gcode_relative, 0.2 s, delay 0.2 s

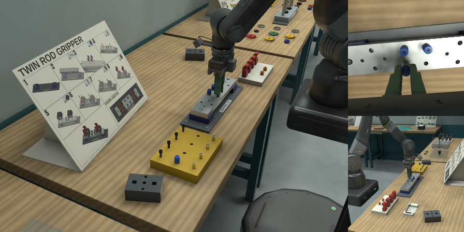R 394 193 73, 0 0 -100, 1 -100 0, 13. Base. Camera 53 1173 616, 39 -75 -53, -88 -47 1

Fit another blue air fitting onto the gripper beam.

G91 G1 X0.1 Y0.0 Z-0.6 A0.0 B0.0 C0.0 S0.0
